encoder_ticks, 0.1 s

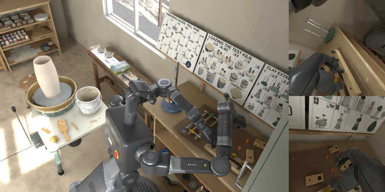R joints 97 35 -63 89 56 -102 78, 604 -198 201, 6 18 -98, 85 -53 -4, 36, tips 15 21 124, 24 72 125, 6 72 125, -10 40 66, -21 39 59. L joints 99 3 -85 94 66 -58 12, 458 -191 109, 34 -2 -94, -17 98 -8, 25, tips 15 -27 124, 23 -67 125, 6 -67 125, -10 -40 66, -21 -39 60. Torso joints 219. Base. Camera -293 -838 1315, 33 67 -67, 90 -44 0
3156,2445,1330,3064,2680,885,2938,36,15,21,124,24,72,125,6,72,125,-10,40,66,-21,39,59,3177,2082,1085,3115,2798,1387,2184,25,15,-27,124,23,-67,125,6,-67,125,-10,-40,66,-21,-39,60,219,0,0,2048

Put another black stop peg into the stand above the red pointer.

3156,2445,1330,3063,2680,885,2938,35,14,21,124,24,72,125,7,72,125,-10,40,66,-21,39,60,3170,2071,1083,3087,2792,1417,2141,25,15,-27,124,23,-67,125,6,-67,125,-10,-41,66,-21,-39,60,219,0,0,2048
